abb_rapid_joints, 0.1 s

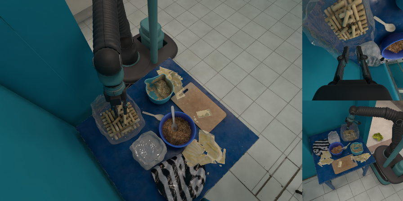R joints -57 12 80 -4 72 -1, 381 472 156, 19 19 -96, -85 53 -6, 21. Torso joints 95. Camera 422 738 764, -24 -33 -91, -76 65 -4
MoveAbsJ [-57.1,11.6,80.5,-3.5,72.4,-0.6], vmax, fine, tool0;
g_MoveTo 21.4;
Set_torso [94.5];

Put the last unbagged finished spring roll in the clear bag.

MoveAbsJ [-57.1,12.3,73.8,-3.4,78.5,-1.0], vmax, fine, tool0;
g_MoveTo 60.4;
